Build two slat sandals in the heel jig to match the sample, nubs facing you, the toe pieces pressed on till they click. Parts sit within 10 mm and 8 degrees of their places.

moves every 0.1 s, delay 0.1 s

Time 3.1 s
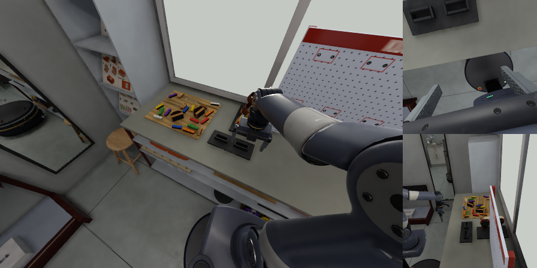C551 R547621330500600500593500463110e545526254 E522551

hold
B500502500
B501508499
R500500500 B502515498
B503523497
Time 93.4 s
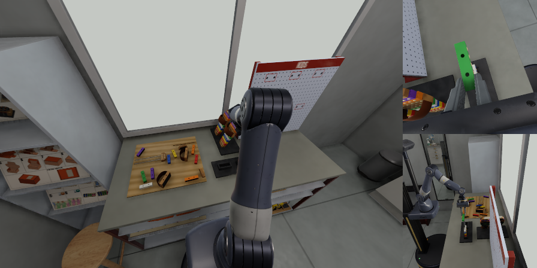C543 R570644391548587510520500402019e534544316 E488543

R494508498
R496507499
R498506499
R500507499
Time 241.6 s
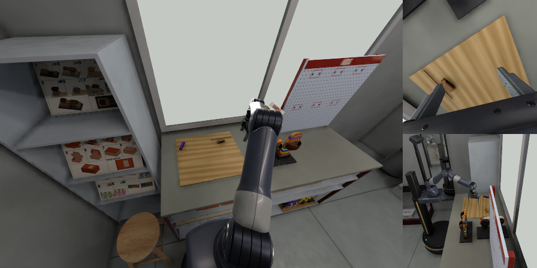C543 R567660416487599497502498400098e552574341 E488543

R451513517508462504500
R451513517509462504500
R452514516510462504500
R452514515510462503500
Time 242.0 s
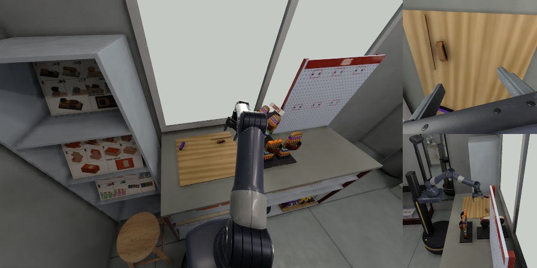C543 R546667424482598500556510418098e543580346 E488543

R452513514511463503500
R451512513511463503500
R451512512512463503500
R450513511512463503500
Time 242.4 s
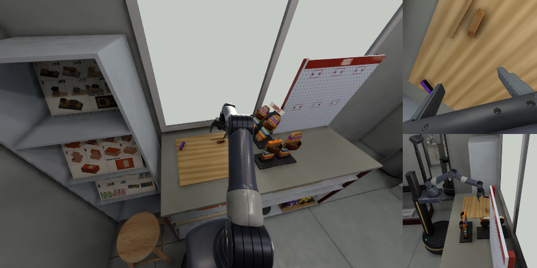C543 R525673431477597503590523464098e534586350 E488543

R451512509512464503500
R449513508513465503500
R447513506514465503500
R447513503515465502500
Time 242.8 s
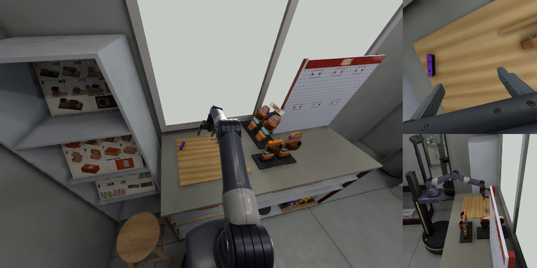C543 R503679436470595506594528521098e525594353 E488543

R449513502515465502500
R448514501515465502500
R449514500516466502500
R451515496516468502500
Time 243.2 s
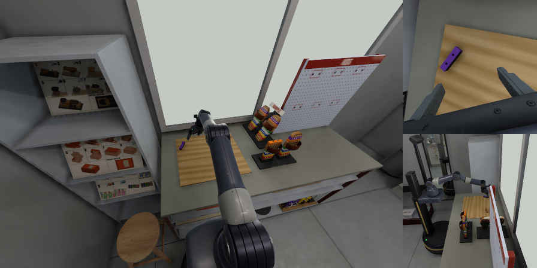C543 R480685437463593509567520571098e515602353 E488543

R454518493515469502500
R467521494512478501500
R480521496507487501500
R491513497503494501500
